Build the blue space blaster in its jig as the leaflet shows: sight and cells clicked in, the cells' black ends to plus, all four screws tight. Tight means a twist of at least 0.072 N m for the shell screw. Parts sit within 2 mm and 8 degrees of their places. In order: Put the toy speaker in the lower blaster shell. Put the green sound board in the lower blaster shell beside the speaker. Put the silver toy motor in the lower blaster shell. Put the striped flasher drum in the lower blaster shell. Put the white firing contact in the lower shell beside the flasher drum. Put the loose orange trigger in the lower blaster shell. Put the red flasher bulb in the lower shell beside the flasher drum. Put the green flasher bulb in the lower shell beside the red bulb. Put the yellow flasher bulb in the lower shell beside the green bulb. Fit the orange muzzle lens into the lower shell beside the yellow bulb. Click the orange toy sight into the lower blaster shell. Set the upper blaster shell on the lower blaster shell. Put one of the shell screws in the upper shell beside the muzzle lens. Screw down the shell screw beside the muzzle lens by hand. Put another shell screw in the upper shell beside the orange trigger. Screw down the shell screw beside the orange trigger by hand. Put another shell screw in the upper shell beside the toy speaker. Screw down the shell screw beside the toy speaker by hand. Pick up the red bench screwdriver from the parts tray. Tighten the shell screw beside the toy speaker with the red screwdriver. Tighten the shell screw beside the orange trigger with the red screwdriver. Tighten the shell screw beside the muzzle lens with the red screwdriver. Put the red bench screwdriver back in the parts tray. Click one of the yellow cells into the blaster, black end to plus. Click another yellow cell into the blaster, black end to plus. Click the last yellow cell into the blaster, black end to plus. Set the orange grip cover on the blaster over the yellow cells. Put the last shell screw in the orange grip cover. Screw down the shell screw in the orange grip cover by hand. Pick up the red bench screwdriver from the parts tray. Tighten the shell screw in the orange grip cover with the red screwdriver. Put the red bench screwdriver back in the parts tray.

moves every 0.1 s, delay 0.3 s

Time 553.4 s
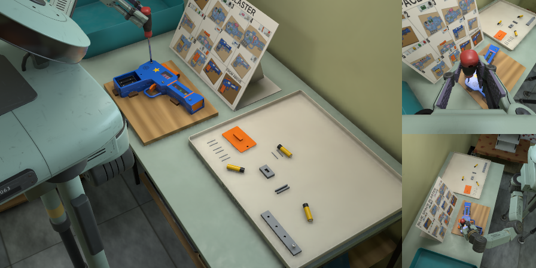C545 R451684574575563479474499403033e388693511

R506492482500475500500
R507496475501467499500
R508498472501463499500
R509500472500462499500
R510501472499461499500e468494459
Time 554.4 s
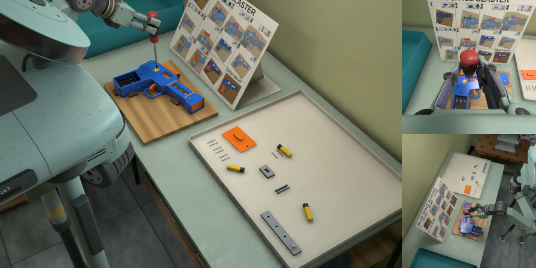C545 R459680555560562550564500423033e361694482

R507503485500478500500e513463506
R503503492499489500500e510486509
R502502497499495499500e505497507
hold
R500500500500500500500
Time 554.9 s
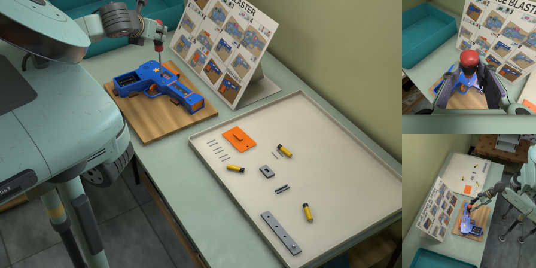C545 R464681544526562574594500467033e363669478

hold
hold
hold
R500503500
R500506501
R500507501
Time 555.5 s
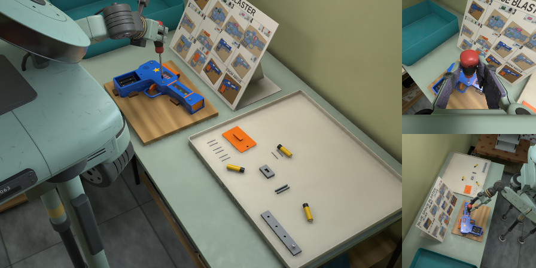C545 R464681544524562574595499469033e364669480

R499506500
R499505500
R500504500
R500504500500501499500
R500504500500503500500
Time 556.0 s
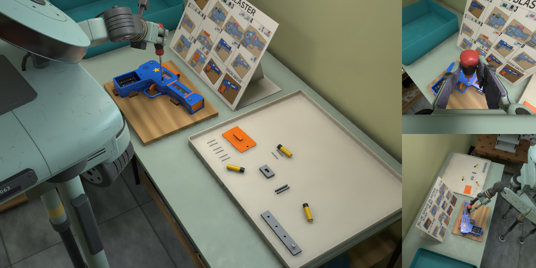C545 R464684544524562574595499469033e364670480

R499503500500510500500
R499503501500517500500
R497504502499522500500e490549498
R498504502499527501500
R498504503500529500500
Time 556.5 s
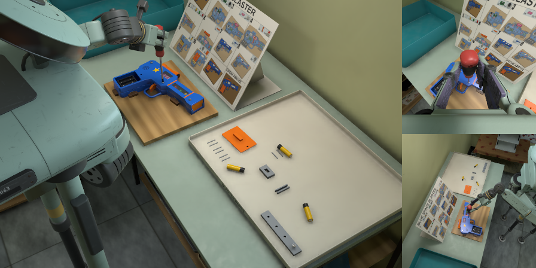C545 R464685544529562573593499463033e362674479

R498504503500529500500
R498504503500529500500
R499504503500530501500
R500504503500529501500
R500505504500529501500
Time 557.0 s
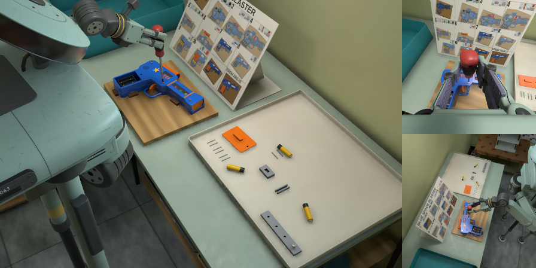C545 R463685545559561553567499426033e359697478

R500505504500529501500
R501505504500529501500
R502505503500529501500
R502505503500529501500
R502504503500529501500
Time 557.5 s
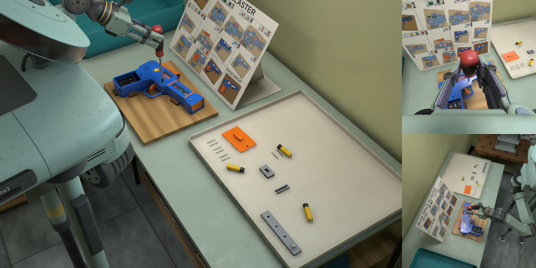C545 R462685546577561515520499402033e366707489

R502505503500529501500
R502505503500530500500e525481524
R503505502500529500500e520472518
R503505502501525501500e519472516
R503505501501520501500
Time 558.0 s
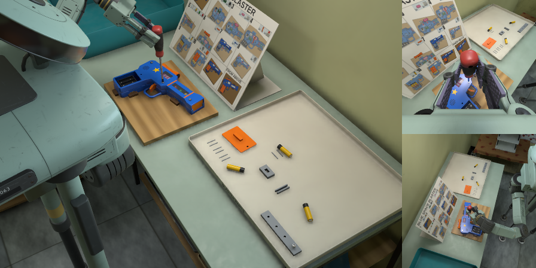C545 R462685548575562475469499405033e379705504

R502505501501512501500e511488507
hold
hold
hold
R501502500e500495500
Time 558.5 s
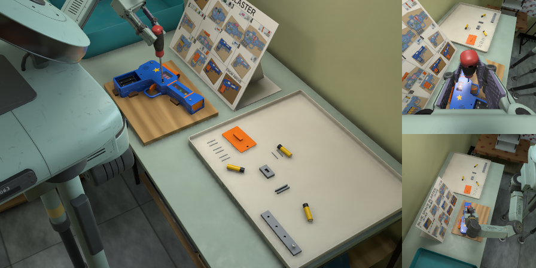C545 R462685549561561450437499422033e388693511

R501499500e499492498
Re499488499
R500498500
hold
hold
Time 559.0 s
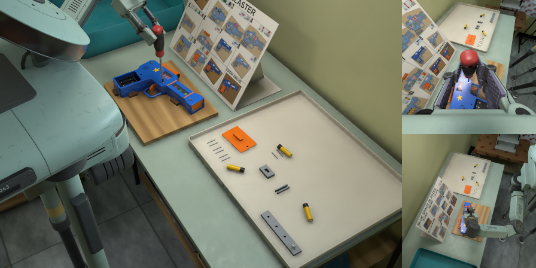C545 R463685549561561450437499422033e387691511

hold
hold
Re505505504
Re509513507
R499498500501499500500e507518505
R499499499500495499500
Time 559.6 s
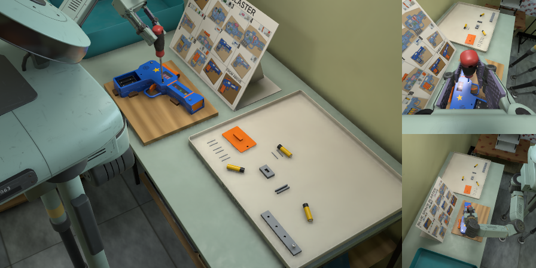C545 R463685549560562449437498423033e387689510

R499500499500491499500
R499500499500490499500
R500499500500493500500e492507496
R500498500
R500495500500499500500
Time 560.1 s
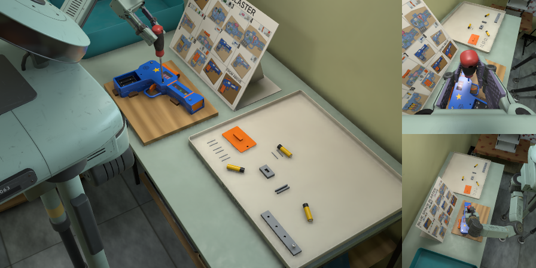C545 R462685548565562456444499417033e387696510

R501489498500497500500
R505487493500491500500
R512490485500480500500
R517495477500469500500
R520498472500463499500
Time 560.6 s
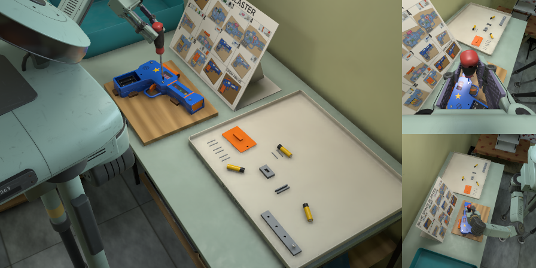C545 R463682548567562460449499414033e385696509

R522499470500461499500
R524500470500460499500
R524500471500461499500e472460457
R523500472500463499500
R521502474500468499500e494447474
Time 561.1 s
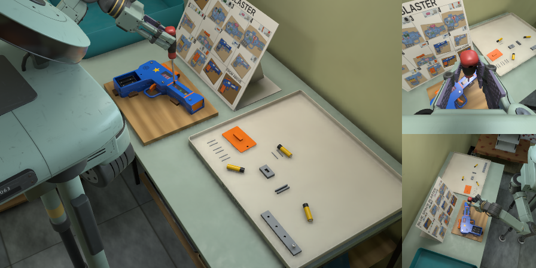C545 R472680537578563500501500400033e368697493

R515504481500477499500e502466490
R509504489500486499500
R504502496499493499500
hold
R500500500500500500500
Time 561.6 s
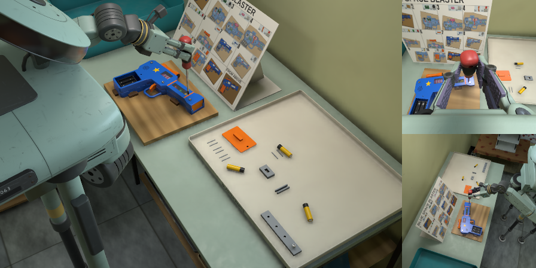C545 R484681523564562546559500419033e361674477

R500500500
hold
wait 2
R500503500
R500506501499500501500
R500507501
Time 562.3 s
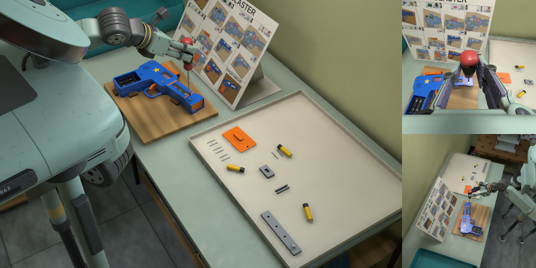C545 R485681523562562548562499421033e362671476

R500505500
R500504500
R500504500
R500504500500501500500
R500504500500503500500
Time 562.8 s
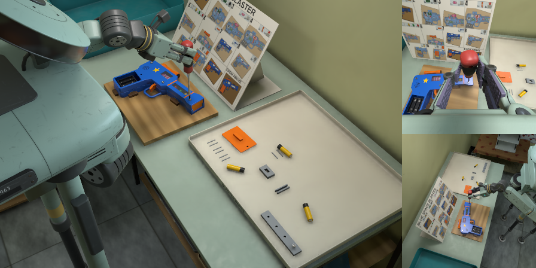C545 R485684523562563547562499421033e362671477

R499504501500509500500
R499504502500516500500
R499504503500523500500
R500504503500527501500
R500504503500529501500
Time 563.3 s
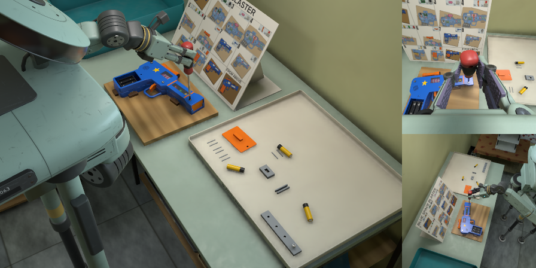C545 R484685523566562542554499416033e361675477

R500504503500529501500
R501504503500530500500
R501504503500529500500
R502505503500529501500
R502505503500530501500
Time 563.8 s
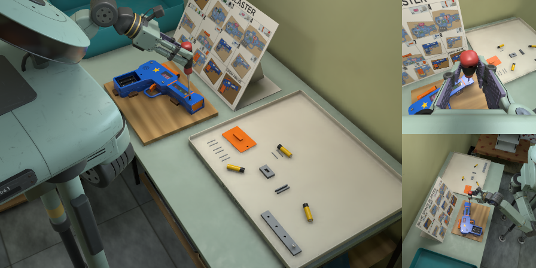C545 R484685525578562506509499400033e366695489

R503505503500529501500
R503505502500529501500
R503505502500529501500
R503504502500529500500
R503505501500529500500e535489522
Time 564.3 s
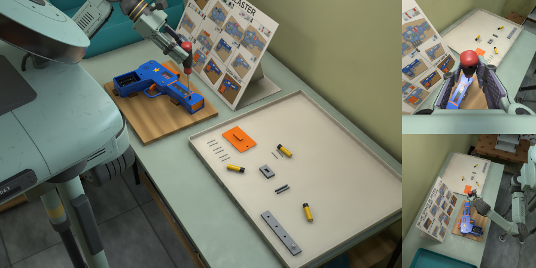C545 R484685527571562466458499409033e380702504

R504505500501529501500e531478518
R504505500501530501500
R504505501501530501500
R503505500500526501500e520456505
R502505500501520500500e507439496
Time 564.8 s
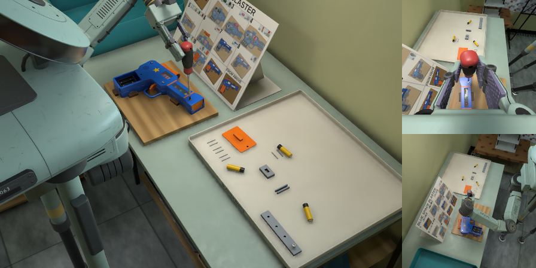C545 R485685528545562436419499441033e397696517

R500505500502511500500e503459495
Re503485498
hold
R500505500502502501500
hold
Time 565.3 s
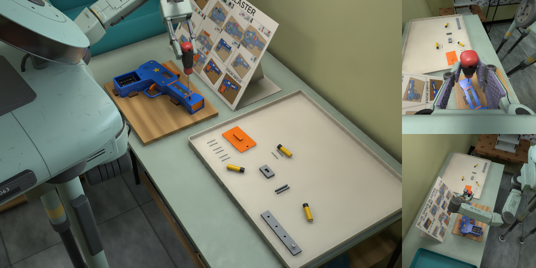C545 R486685528523561425404499470033e407678519

R500502501
R500500500e502493499
R500499500e502491499
R500498500
hold
hold
